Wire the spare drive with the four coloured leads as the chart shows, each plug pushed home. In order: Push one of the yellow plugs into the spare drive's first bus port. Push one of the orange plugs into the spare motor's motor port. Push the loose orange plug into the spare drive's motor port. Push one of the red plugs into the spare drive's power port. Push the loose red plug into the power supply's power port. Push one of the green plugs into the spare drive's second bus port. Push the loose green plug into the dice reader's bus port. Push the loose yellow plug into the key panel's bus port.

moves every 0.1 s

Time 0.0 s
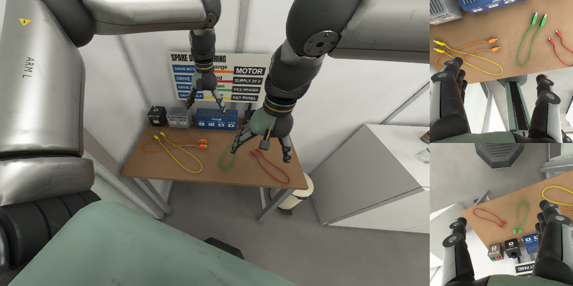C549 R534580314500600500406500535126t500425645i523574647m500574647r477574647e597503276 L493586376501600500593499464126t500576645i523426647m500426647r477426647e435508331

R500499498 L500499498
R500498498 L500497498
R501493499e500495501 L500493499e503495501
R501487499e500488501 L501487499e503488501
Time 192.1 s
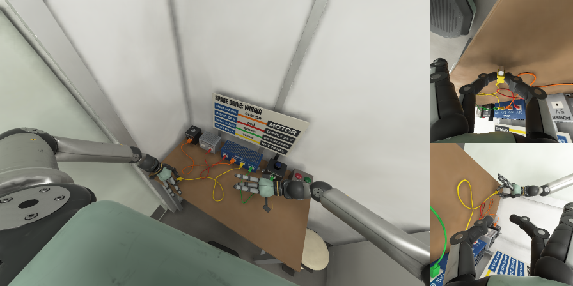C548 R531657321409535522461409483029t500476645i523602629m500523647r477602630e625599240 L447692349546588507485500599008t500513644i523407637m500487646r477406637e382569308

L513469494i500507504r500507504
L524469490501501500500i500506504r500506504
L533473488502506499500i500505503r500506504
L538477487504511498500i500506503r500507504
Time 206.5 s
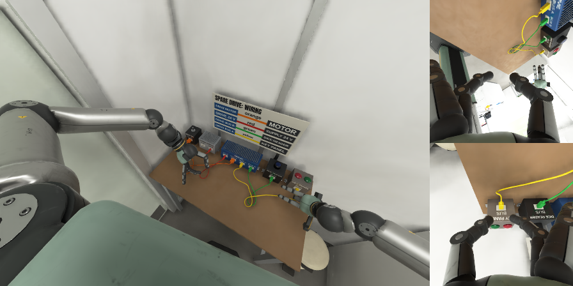C548 R605668309523582552409499542028t500476645i523601630m500522646r477601631e640580216 L487645338557578475580453537029t500524645i523398630m500478646r477398630e388556319

hold
hold
Ri500502498
hold
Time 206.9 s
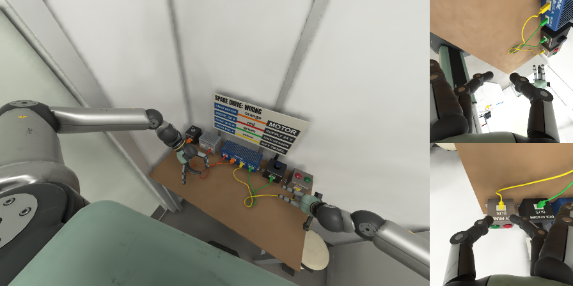C548 R605668309523582552409499542028t500476645i523601631m500522646r477601631e640580216 L487645338557578475580453537029t500524645i523398630m500478646r477398630e388556319

Ri500503497
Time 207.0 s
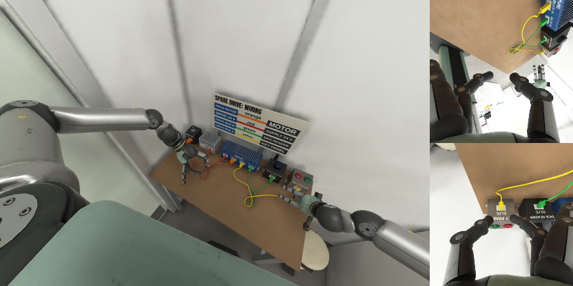C548 R605668309523582552409499542028t500476645i523601631m500522646r477601631e640580216 L487645338557578475580453537029t500524645i523398630m500478646r477398630e388556319

done
